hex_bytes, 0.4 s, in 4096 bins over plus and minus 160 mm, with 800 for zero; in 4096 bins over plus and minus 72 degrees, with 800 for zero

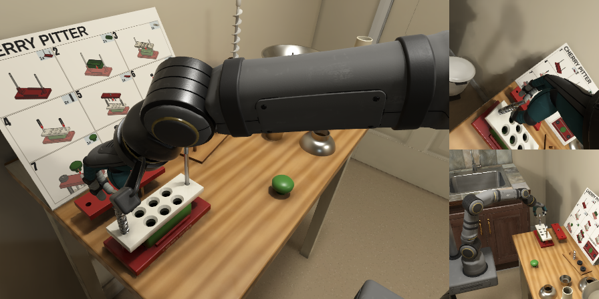R -133 319 285, -3 100 5, -87 -5 48, 32, tips 13 17 104, 20 61 105, 5 61 105. Base. Camera 456, 3 62 78, 100 -5 0

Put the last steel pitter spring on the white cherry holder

54F8B06A680B80580094A800800800800800800800800800800800800
